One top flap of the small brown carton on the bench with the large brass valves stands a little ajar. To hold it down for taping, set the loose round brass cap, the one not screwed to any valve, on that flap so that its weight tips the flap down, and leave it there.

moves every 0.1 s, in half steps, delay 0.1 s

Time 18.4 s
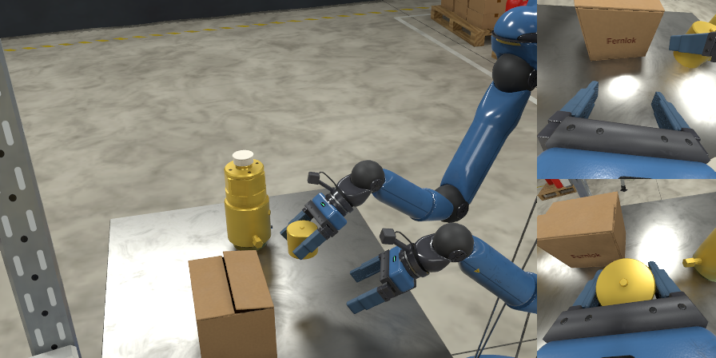C527 R502694549423558474468500595074e605701601 L533700513419557514518500598094e644713518

R477450470500498500500
R463434456500496500500
R455430448500496500500
R450430443500496502500
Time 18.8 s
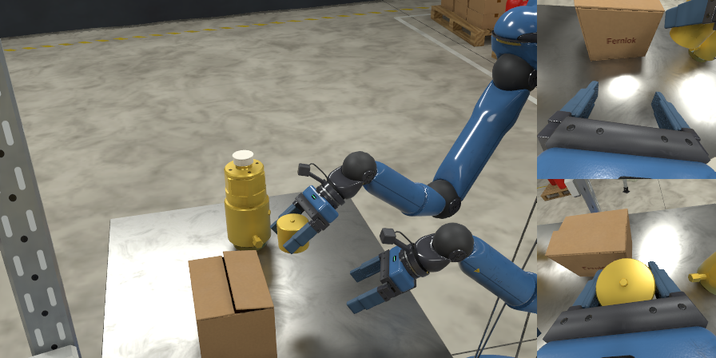C527 R495684541423558472466500594074e598695596 L533700513419557514518500598094e644713518

R447438438500494502500
R442454432
R439470430500496500500
R440490432500496500500
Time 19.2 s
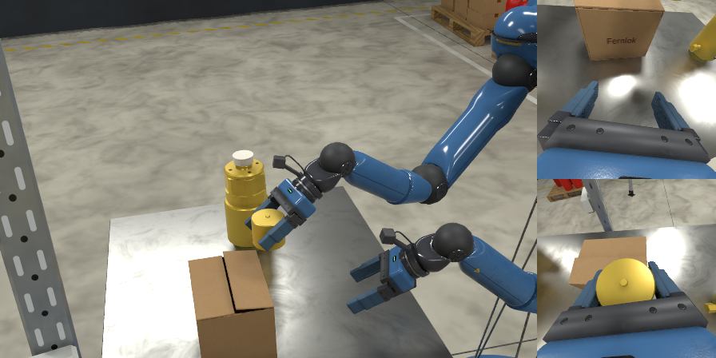C527 R482673527424558470463499593074e587678586 L533700513419557514518500598094e644713518

R443506437500496502500
R462520454
R483532475
R496532493
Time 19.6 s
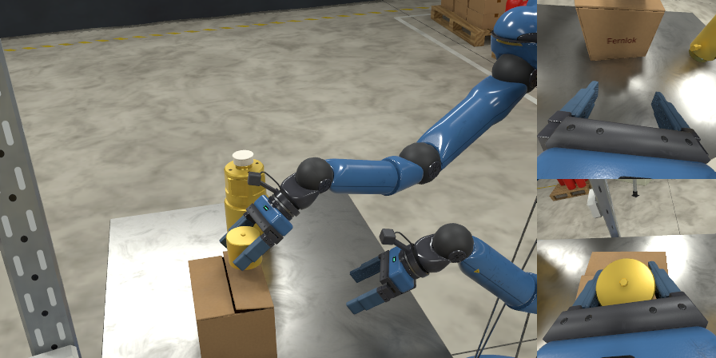C527 R471676514424557469461499592074e580660579 L533700513419557514518500598094e644713518

R500524500
R501512502
R504502501
hold
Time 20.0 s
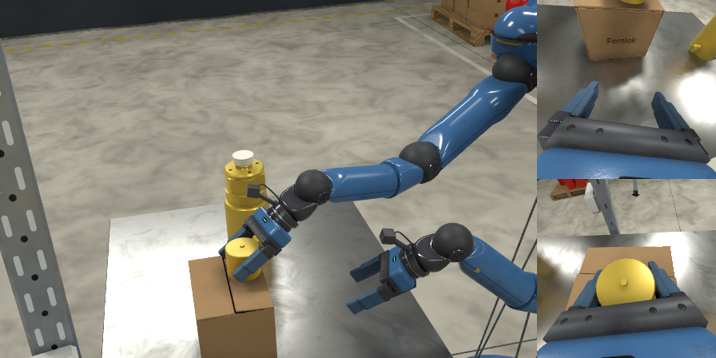C527 R471682514424557468461499592074e580660579 L533700513419557514518500598094e644713518

hold
R502498500500500500520
hold
hold
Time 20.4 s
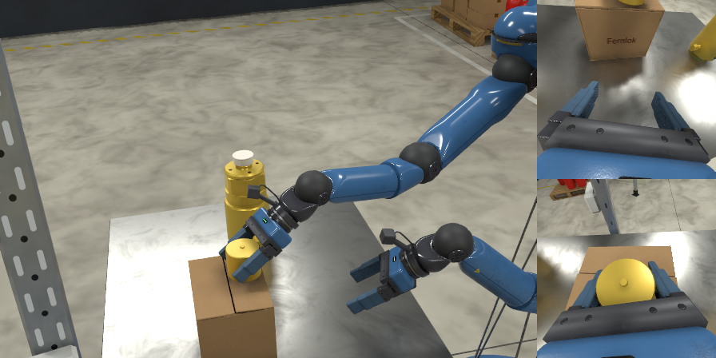C527 R471681514424557468461499592083e580660579 L533700513419557514518500598094e644713518

hold
hold
R513492505
R532478514
